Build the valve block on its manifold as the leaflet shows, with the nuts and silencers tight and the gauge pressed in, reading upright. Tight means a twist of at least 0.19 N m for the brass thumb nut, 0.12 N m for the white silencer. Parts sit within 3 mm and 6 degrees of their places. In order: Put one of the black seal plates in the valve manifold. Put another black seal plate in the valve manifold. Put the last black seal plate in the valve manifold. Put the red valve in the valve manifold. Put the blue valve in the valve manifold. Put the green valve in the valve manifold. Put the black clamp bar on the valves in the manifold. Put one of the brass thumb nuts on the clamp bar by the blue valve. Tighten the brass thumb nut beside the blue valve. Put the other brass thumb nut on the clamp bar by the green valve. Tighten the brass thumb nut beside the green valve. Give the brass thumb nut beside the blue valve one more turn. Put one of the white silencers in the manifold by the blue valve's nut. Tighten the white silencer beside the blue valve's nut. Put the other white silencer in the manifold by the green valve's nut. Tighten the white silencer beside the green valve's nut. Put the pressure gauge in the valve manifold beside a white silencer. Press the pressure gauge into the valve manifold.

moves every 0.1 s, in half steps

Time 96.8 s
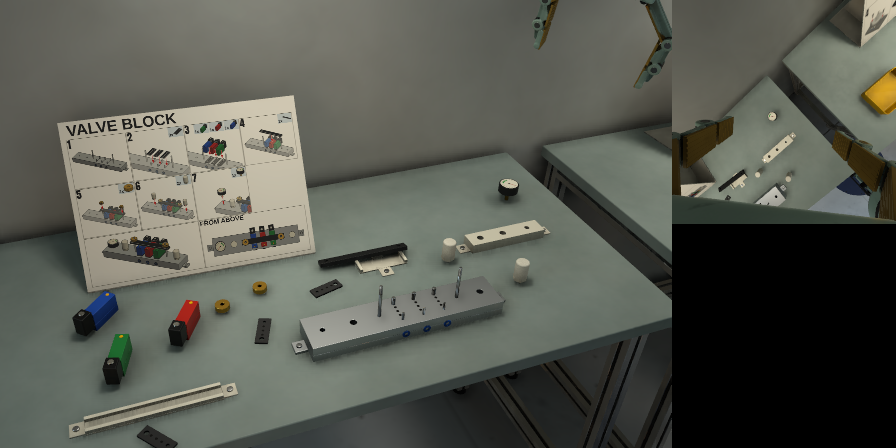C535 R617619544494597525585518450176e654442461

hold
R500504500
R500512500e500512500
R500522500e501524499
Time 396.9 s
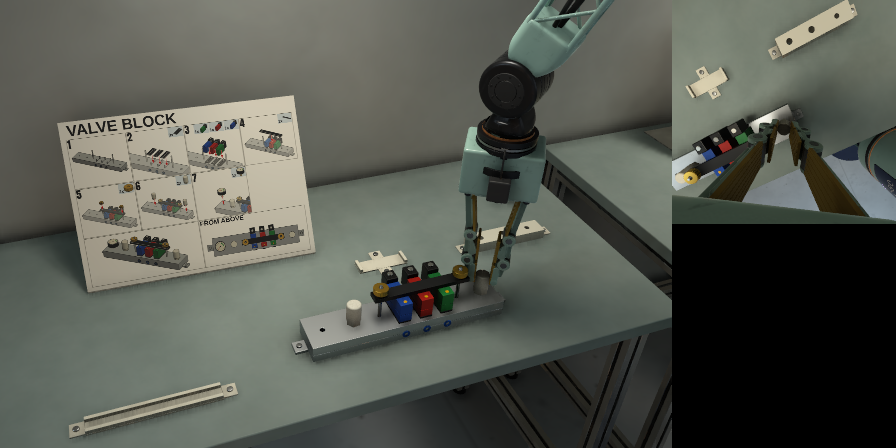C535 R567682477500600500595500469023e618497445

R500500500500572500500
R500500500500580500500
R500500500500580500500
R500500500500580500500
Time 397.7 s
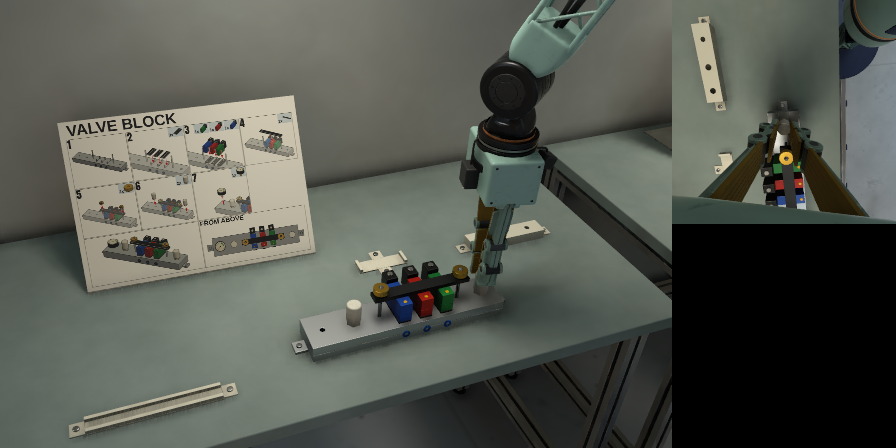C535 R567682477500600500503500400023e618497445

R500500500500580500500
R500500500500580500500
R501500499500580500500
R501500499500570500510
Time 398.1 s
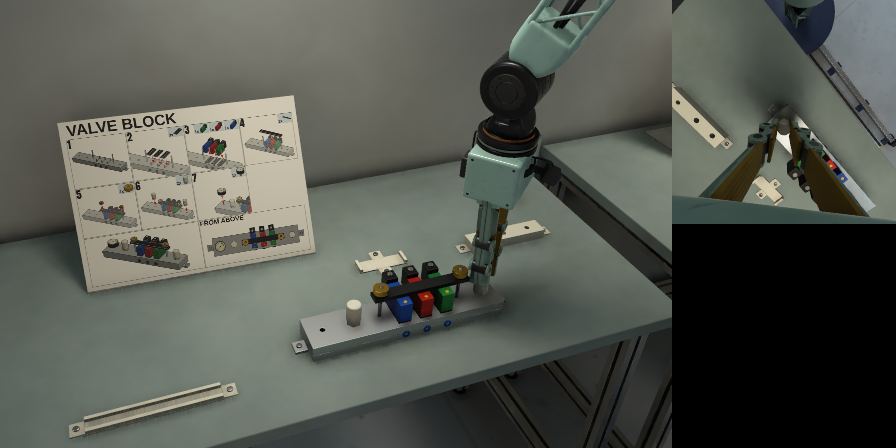C535 R567682477500600500445500416023e618497445

R501500499500538500505
hold
R500500500500500500500
hold
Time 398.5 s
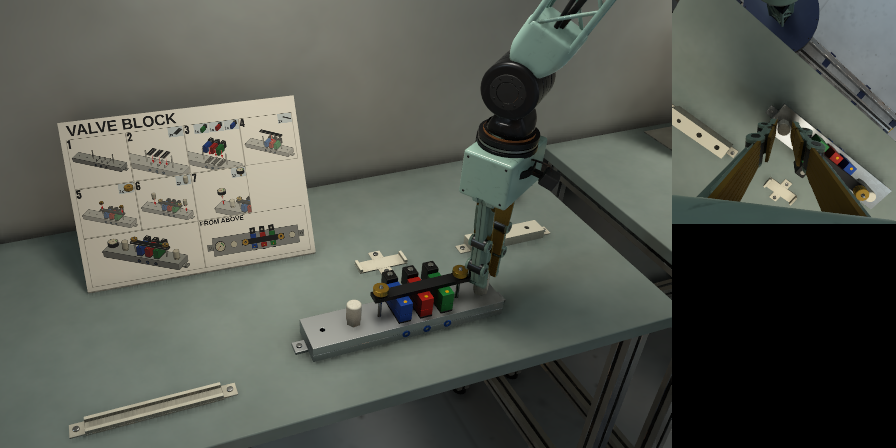C535 R567682477500600500437500423029e618497445

R500500500
hold
hold
R500500500500466500500
R500500500500430500500
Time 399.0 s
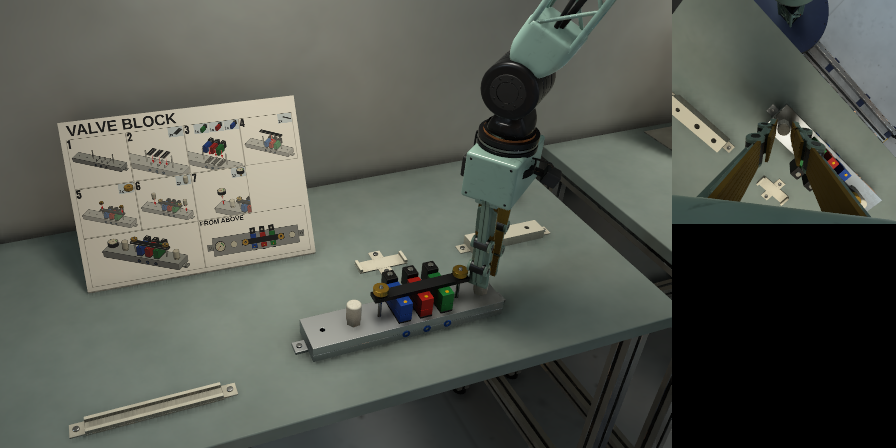C535 R567682477499600500452500413029e618497445

R500500500500420500500
R500500500500420500500
R500500500500420500500
R500500500500420500500
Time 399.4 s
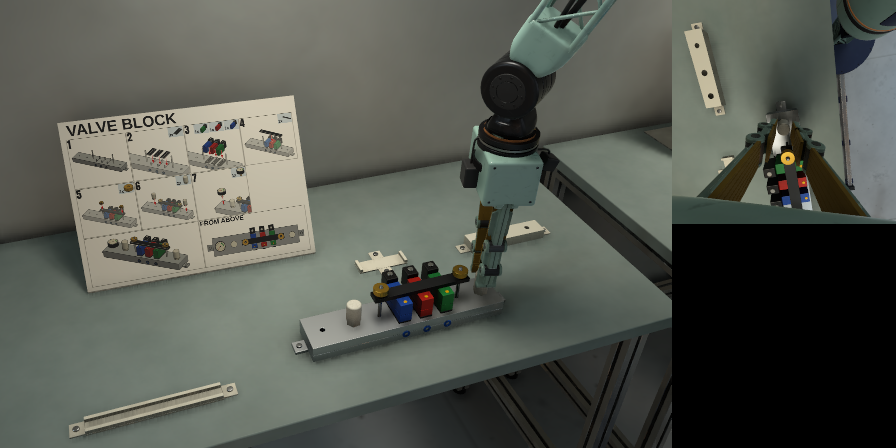C535 R567682477499600500511500401029e619497445

R500500500500420500500
R500500500500418500500
R500500500500418500500
R500500500500420500500
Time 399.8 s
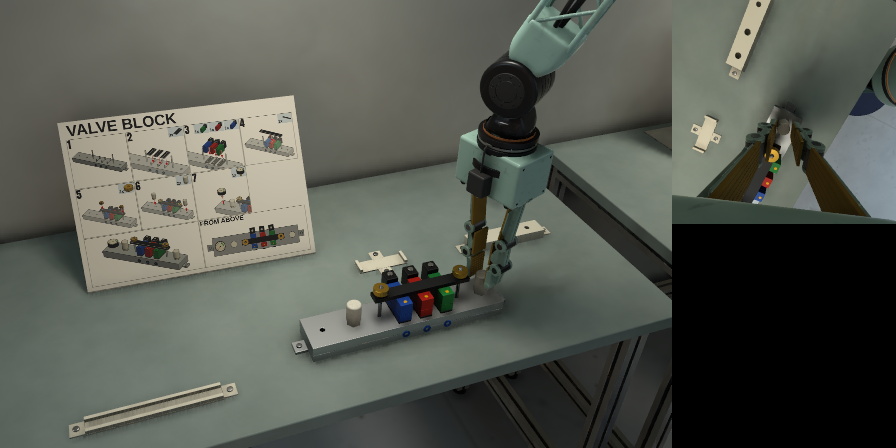C535 R567682477500600499562500421029e618497445

R500500500500420500500
R500500500500420500500
R500500500500424500500
R500500500500448500500
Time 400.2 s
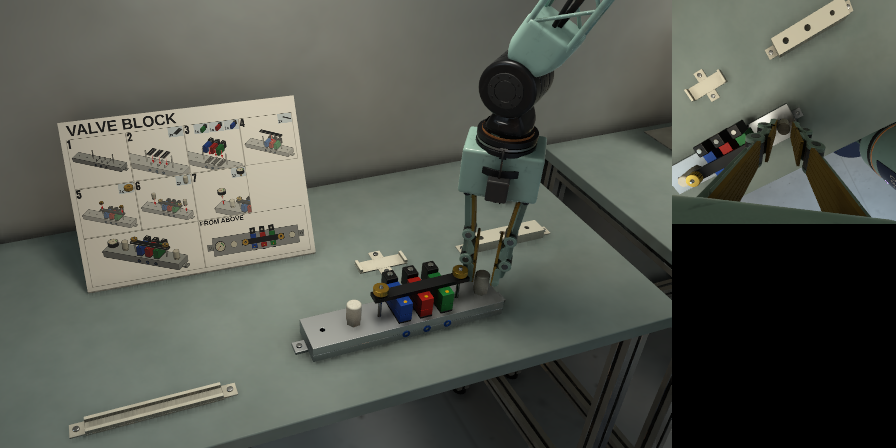C535 R567682477500600499597500475029e618497445

hold
hold
R500500500500500500471
hold
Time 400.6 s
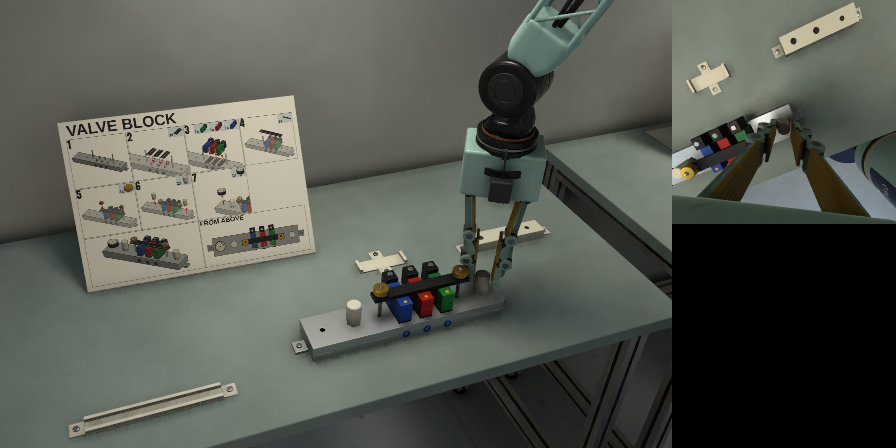C535 R567682477500600499598500479028e618497445

hold
hold
R501500501500504500500
R501500501500528500500
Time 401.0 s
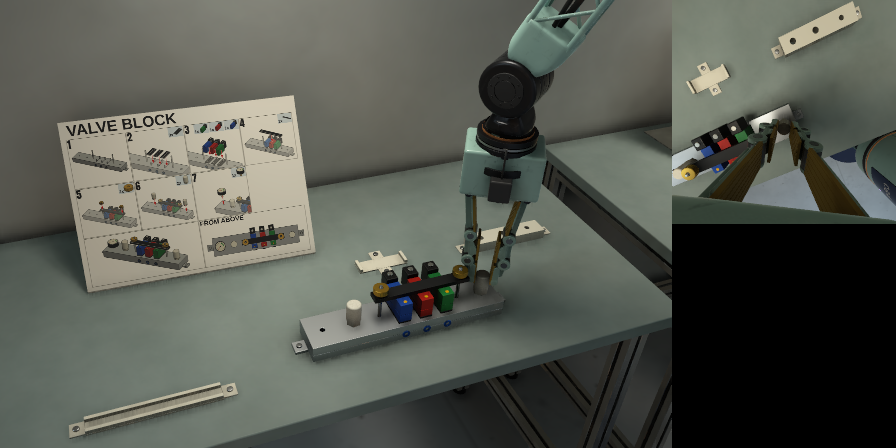C535 R566682477500600499597500476023e618497445

R500500500500560500500
R500500500500578500500
R500500500500580500500
R501500501500580500500
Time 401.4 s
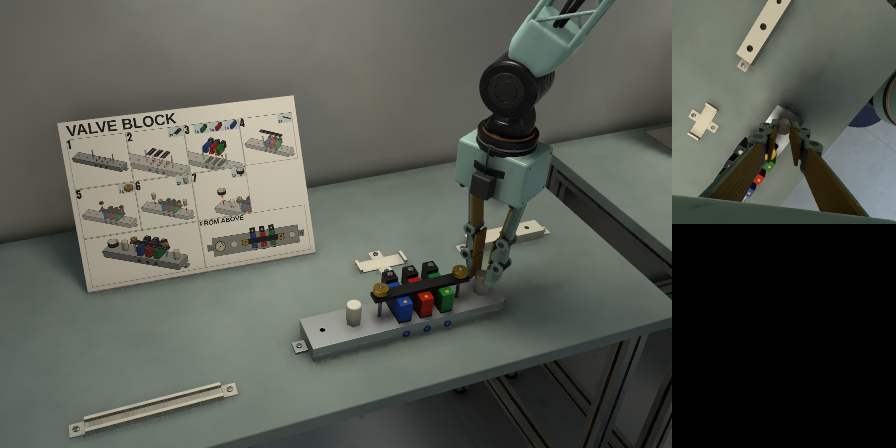C535 R566682477500600499568500427023e618497445

R501500501500580500500
R503500500500582500500
R501500499500582500500
R499500499501582499500
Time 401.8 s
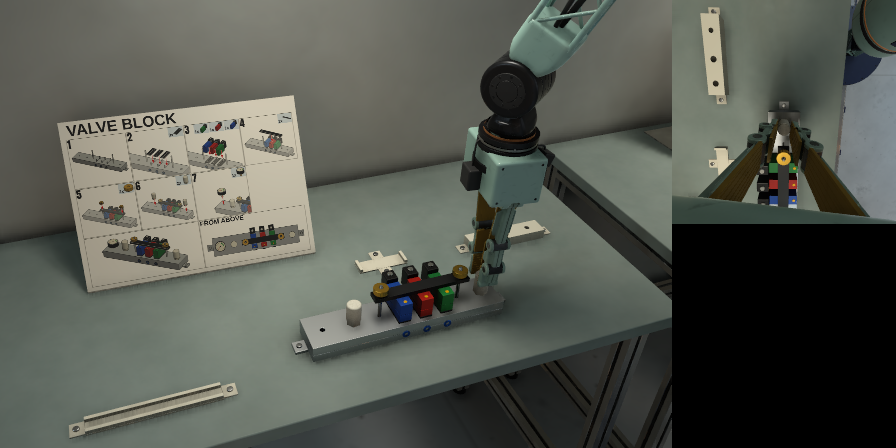C535 R567682477499600500513500401024e619497445

R500500500500582500500
R500500500500582500500
R500500500497582500500
R500500500499582499500
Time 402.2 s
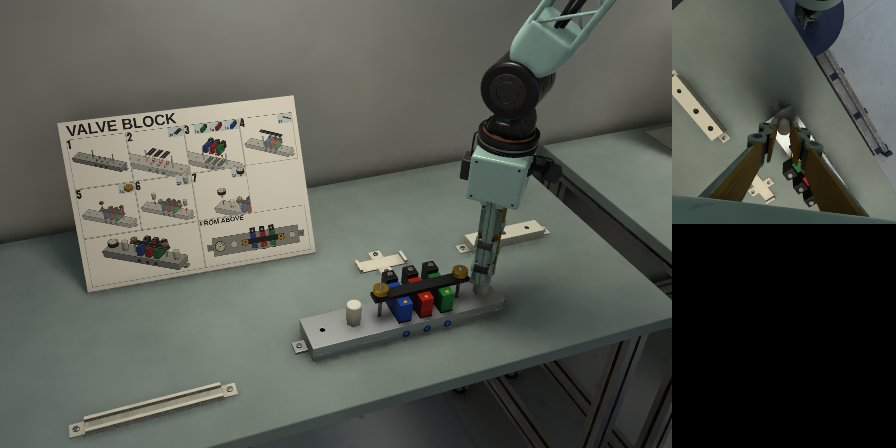C535 R567682477500600500453500411024e619496445

R500500500500562500500
hold
hold
R500500500500502500500
hold
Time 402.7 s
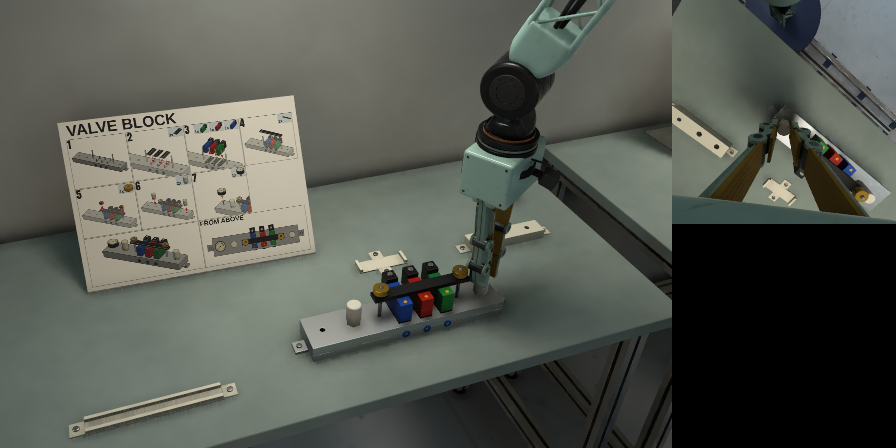C535 R567682477500600501438500422023e618497444

R500500500499502501510
R500500500500502500505
R500500500500502500500
hold
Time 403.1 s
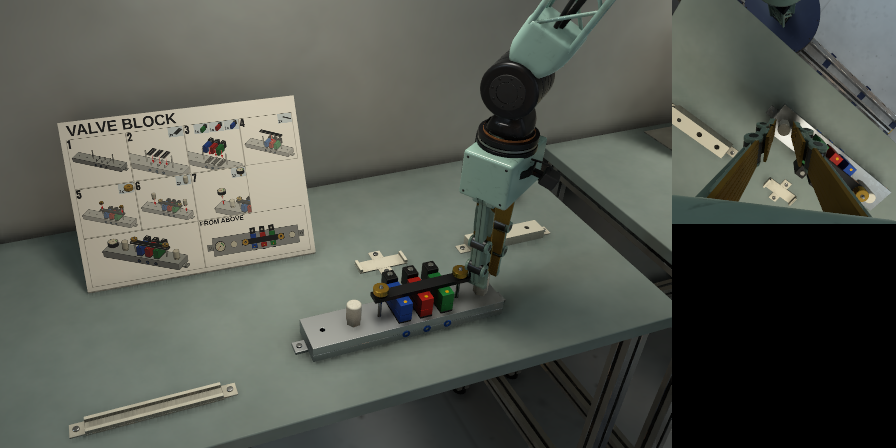C535 R567682477500600500437500422030e618497444

hold
hold
R500492500
R500482500
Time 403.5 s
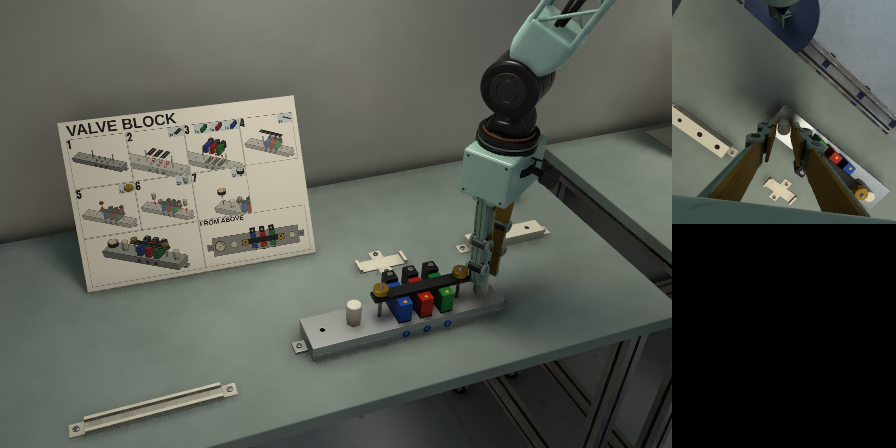C535 R567681477500600500437500422029e619496444

R500462500
R501446504500500500533
R510436524496496501500
R519440549492492506500
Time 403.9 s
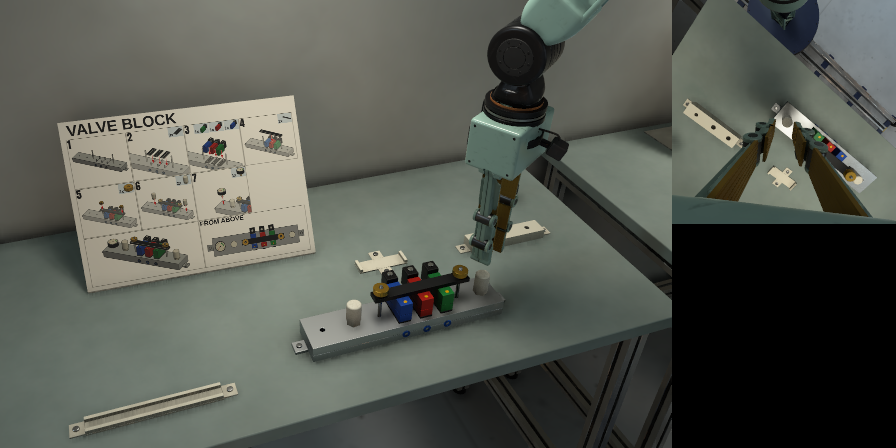C535 R568669480498600499439498421042e628492441

R527466572489490509500
R533496583489488511500
R536516595492486514500
R540516596496484516500
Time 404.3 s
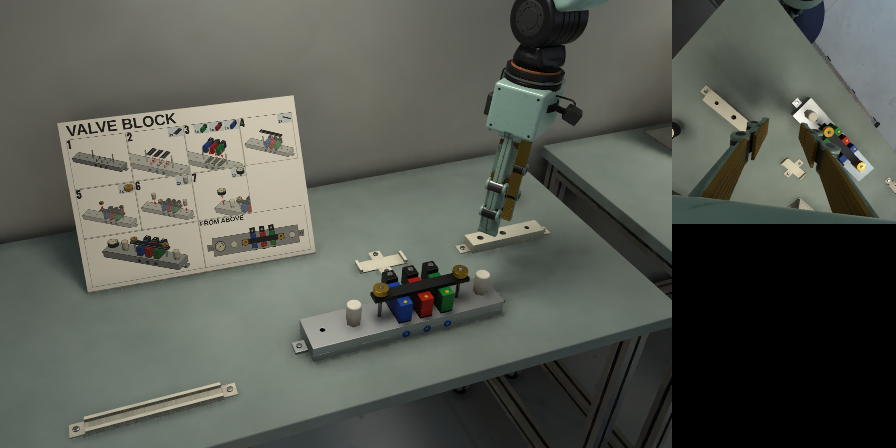C535 R574668496490599491446487417062e635492452

R540514599499484518500
R540514602503482520500
R541514603507482521500
R541516603510482521500
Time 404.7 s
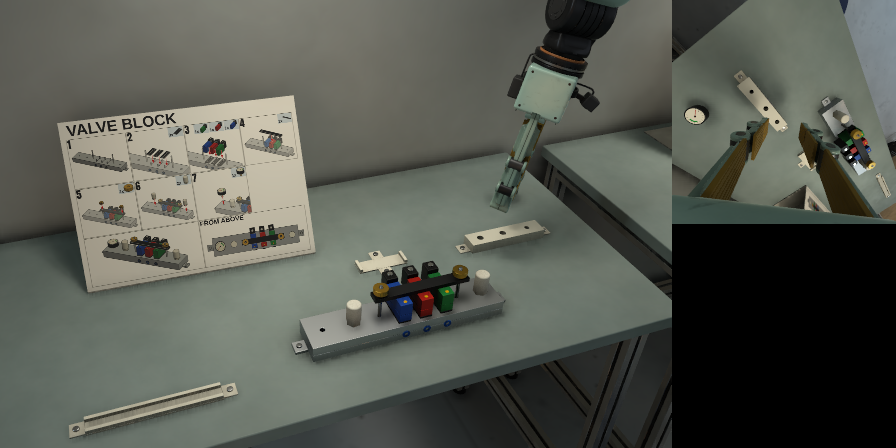C535 R584671521475596487463478410062e642496468

R541516606514482523500
R541514603518482521500
R540514602523480520500
R539516600524480518500
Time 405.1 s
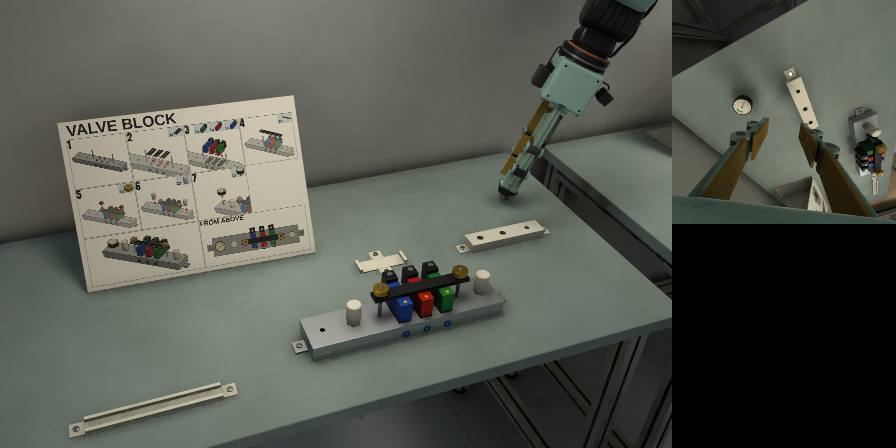C535 R592674543461592493481484403062e651501482

R537516593524482515500
R533516580524486513500
R524516564521490510500
R516518541514494506500
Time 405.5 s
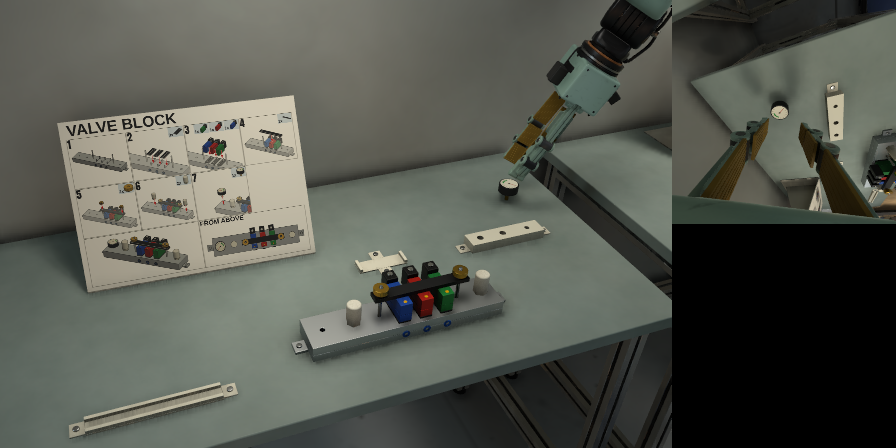C535 R598677558453588500492496400062e657506493

R509516523510496501500
R501510507
R500506500
hold
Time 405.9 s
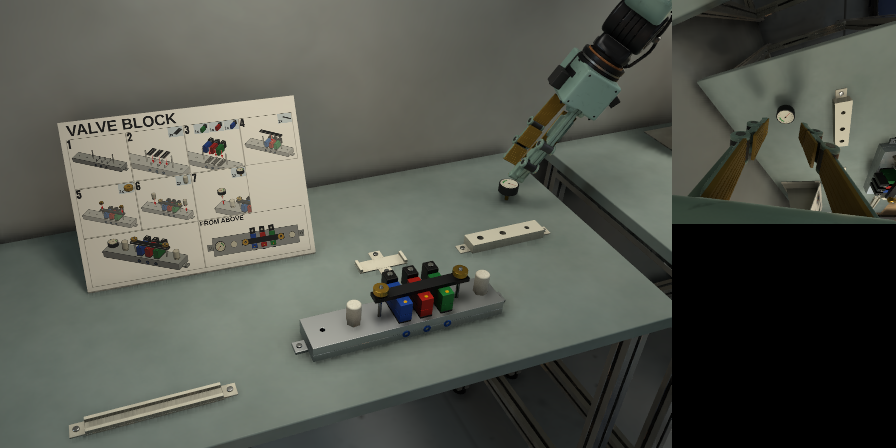C535 R600680561452588502494500400062e658508495

hold
hold
R500504500
R500510500
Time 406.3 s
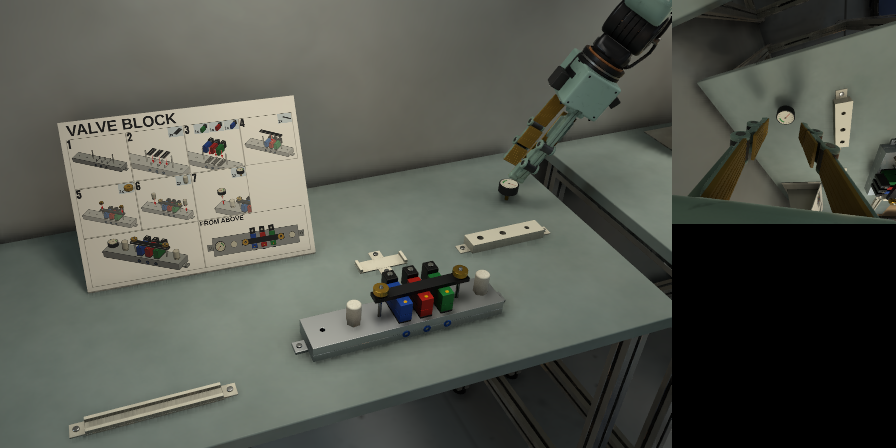C535 R600680561452588503494500400062e658508495

R500520500
R500526500501500501500
R501532499
R501534499
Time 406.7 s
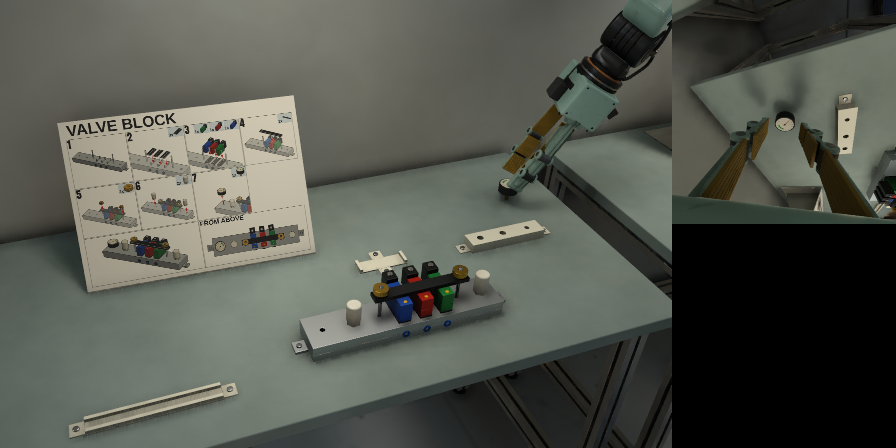C535 R600686561452588503494500400062e657511499

R500530500
R500524500
R501512499
R500506500
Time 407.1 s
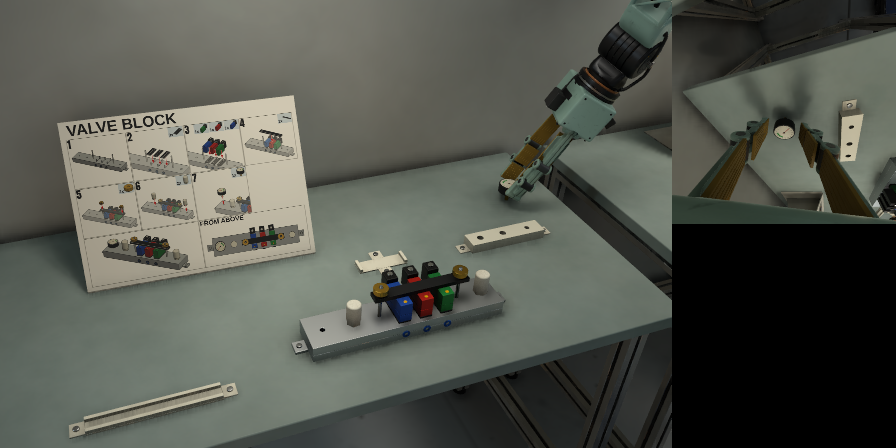C535 R600691561452588503494500400062e656514503

R500502500
R500502500500500500460
R500500500500500500460
R500500500500500500460
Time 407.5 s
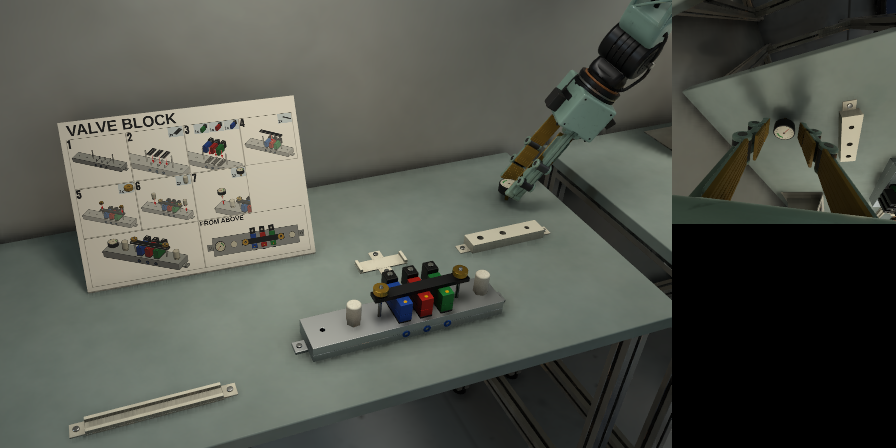C535 R600691561452588503494500400051e656514503

R500500500500500500460
R500500500500500500460
R500500500500500500490
R500500500500500500490
R500500500500500500490
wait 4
R500494500
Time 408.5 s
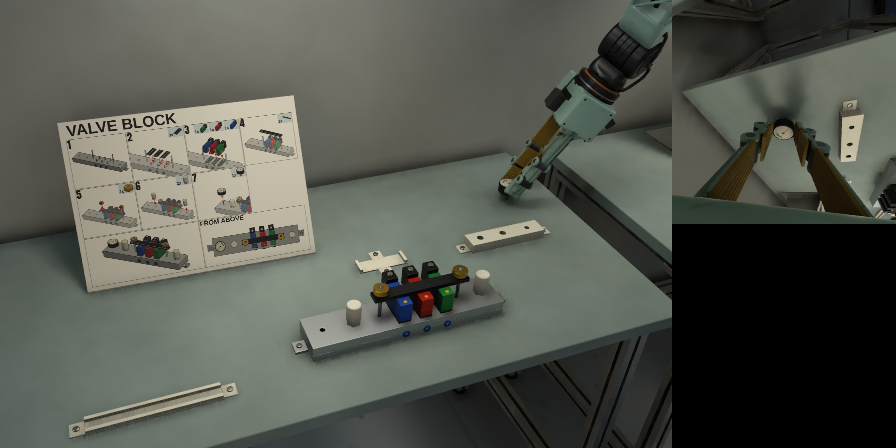C535 R600691561452588503494500400040e656514503

R500484500
R501466499
R497450497
R484434482499506499500
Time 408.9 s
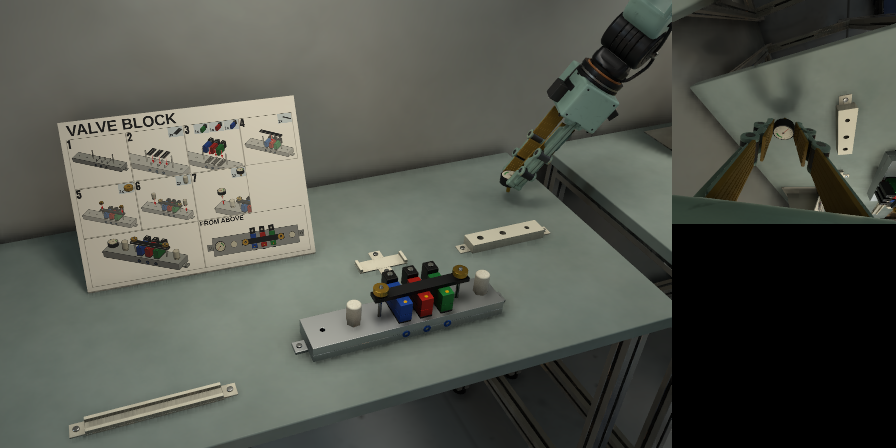C535 R600684561452587504494501400040e657510498

R467434465497514497500
R449454444499522496500
R435478432500526497500
R428490423500528497500
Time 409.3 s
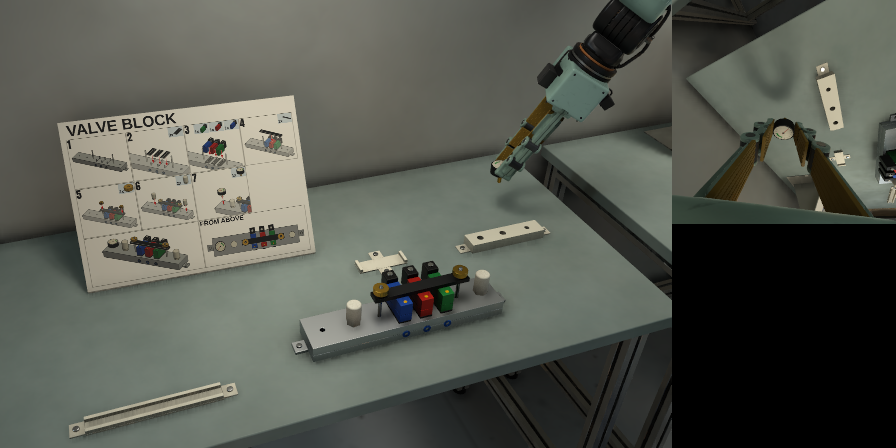C535 R591674552454589509481500402040e652500481

R430488422500528497500
R432490424500524497500
R433490425500522497500
R435492427500520497500
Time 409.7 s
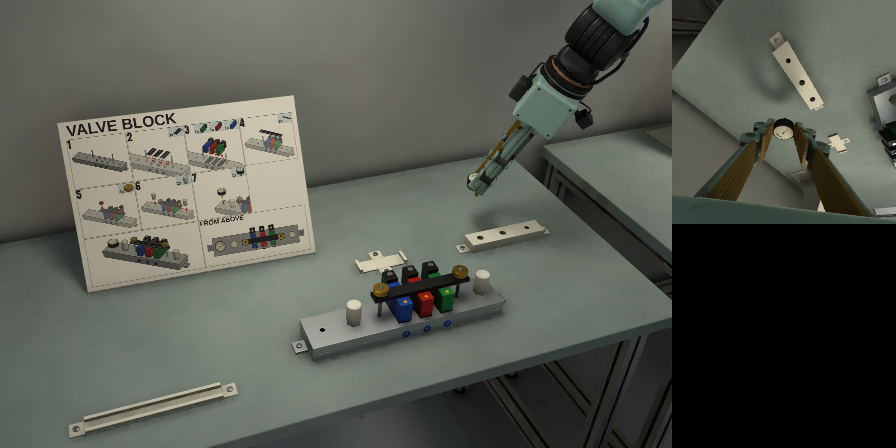C535 R574672533461590520459502409040e642495465

R435490430501520499500
R435492430501520499500
R435490430503518500500
R436490431503518500500
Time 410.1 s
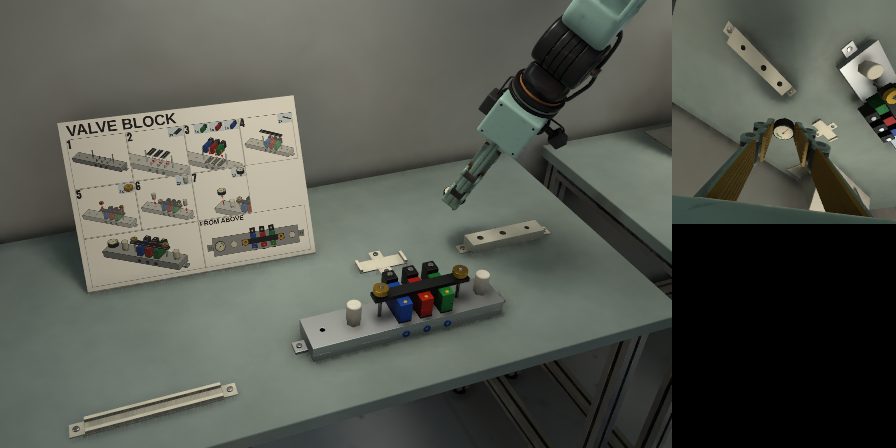C535 R562670519466590527446505416040e633493451

R436492431501518501500
R435490430501520501500
R435490430501520501500
R435492430503520500500
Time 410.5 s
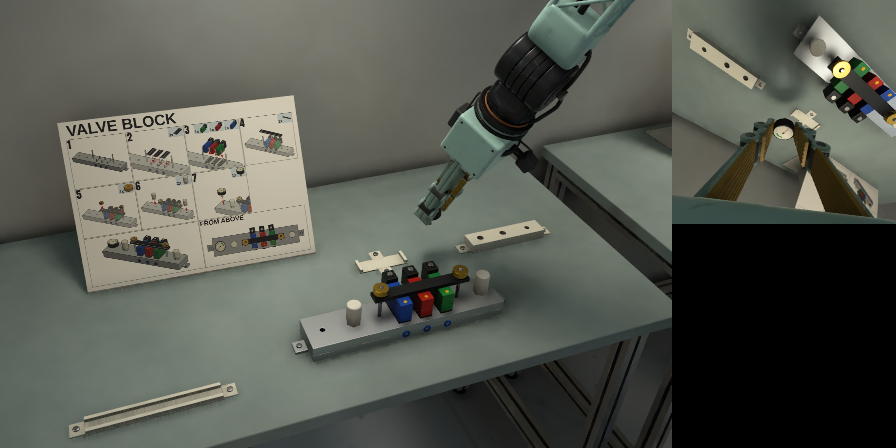C535 R546668502472589536431508428040e624493439

R433492431503520503500
R433492428503522503500
R430490425501524504500
R429490424501526504500
